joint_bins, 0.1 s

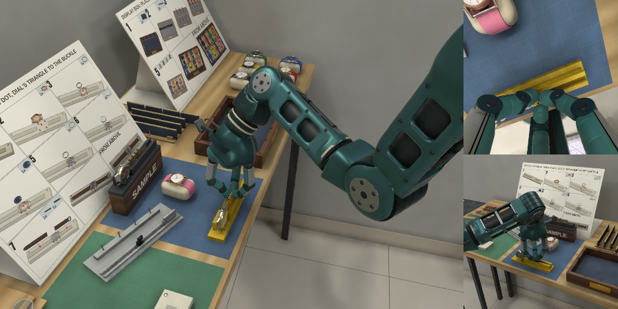R joints 30 10 94 38 -90 113, 442 -132 44, 0 0 -100, -74 -67 0, 2, tips 0 -12 152, 6 3 153, -8 5 152. Torso joints 779. Base. Camera 166 464 665, 33 -71 -63, -90 -43 0

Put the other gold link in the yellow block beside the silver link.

128 128 128 128 128 128 0 128 127 129 129 130 129 127 129 130 128 128 128 128
